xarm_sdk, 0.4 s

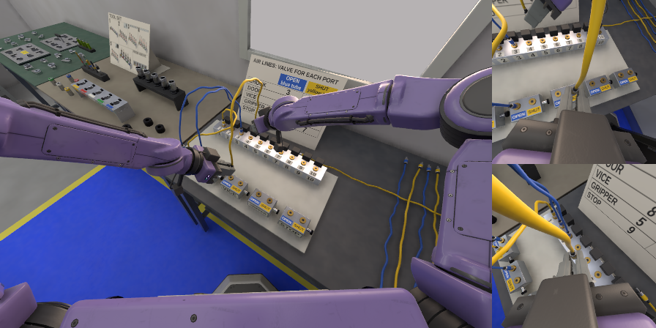R 645 -62 1018, 59 32 -74, 47 -88 0, 11. L 446 41 1028, 32 -61 -72, -89 -47 0, 11. Base. Camera 123 -4 1487, 60 -2 -80, -3 -100 0
right.set_servo_cartesian([645.0, -61.7, 1018.1, -179.8, -42.4, 28.0])
right.set_gripper_position(104)
left.set_servo_cartesian([446.5, 40.6, 1028.4, 180.0, -43.8, -62.2])
left.set_gripper_position(104)
base.move(0.0, 0.0, 0.0)

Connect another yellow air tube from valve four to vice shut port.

right.set_servo_cartesian([684.8, -50.3, 969.8, -180.0, -44.8, 29.5])
right.set_gripper_position(3)
left.set_servo_cartesian([458.1, 15.0, 971.1, 180.0, -45.1, -59.4])
left.set_gripper_position(3)
